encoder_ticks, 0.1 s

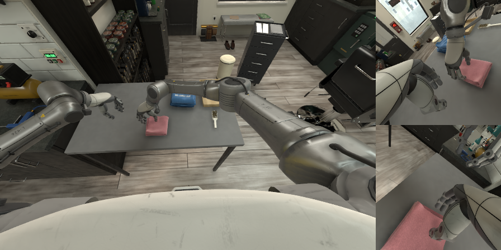R joints 71 9 -81 56 -86 47 145, 560 202 69, -1 -10 -99, 4 99 -10, 51, tips 13 17 134, 25 84 135, 7 84 135, -11 85 132. L joints 13 69 -21 130 57 -61 21, 533 338 185, 0 0 -100, -86 50 0, 35, tips 14 -26 134, 25 -77 135, 6 -77 136, -11 -77 131. Torso joints 819. Base. Camera 125 0 683, 54 -3 -84, -5 -100 0
2859,2147,1128,2685,1075,2580,3696,51,13,17,134,25,84,135,7,84,135,-11,85,132,2192,2833,1804,3527,2694,1349,2285,35,14,-26,134,25,-77,135,6,-77,136,-11,-77,131,819,0,0,2048

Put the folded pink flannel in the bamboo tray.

2854,2120,1121,2648,1071,2576,3683,51,13,17,134,25,84,135,7,84,135,-11,85,132,2192,2833,1804,3527,2694,1349,2285,35,15,-25,134,25,-77,135,6,-77,136,-11,-77,131,819,0,0,2048
